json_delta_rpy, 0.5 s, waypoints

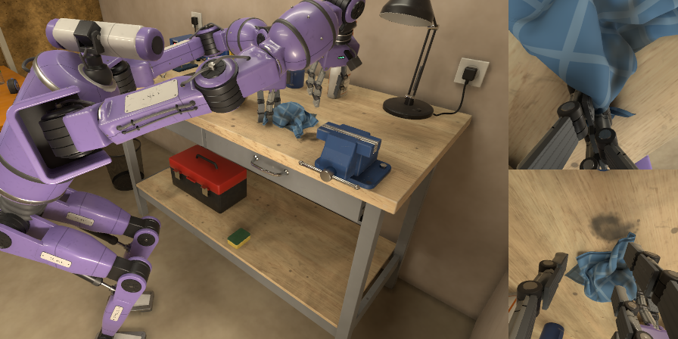R 771 -6 1051, 0 31 -95, -99 -16 -5, 59. L 626 119 921, 0 0 -100, 17 -99 0, 0. Camera 517 -917 1397, 5 83 -55, 100 -6 0

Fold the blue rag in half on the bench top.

{"right": {"position": {"x": 0.0, "y": -0.3, "z": 0.0}}, "left": {"position": {"x": -10.3, "y": 10.5, "z": 8.2}, "rotation": {"roll": -1.0, "pitch": -1.5, "yaw": -2.5}}}
